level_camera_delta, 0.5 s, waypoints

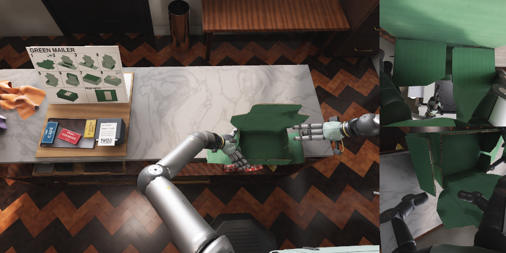R 525 922 358, -45 88 15, -89 -45 -5, 50, tips 0 -35 130, 23 99 133, 0 33 132, -23 102 129. L 267 1049 347, 82 58 4, -6 1 100, 126, tips 0 98 129, 23 -98 131, 0 -94 134, -23 -100 131. Base. Camera 1940, 1 92 40, 100 -1 0

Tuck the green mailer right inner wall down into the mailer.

R543523486498507534514t500492511i500504496m500508511r500500500 L499502500501500500500t500497503i500499500m500500500r500500499
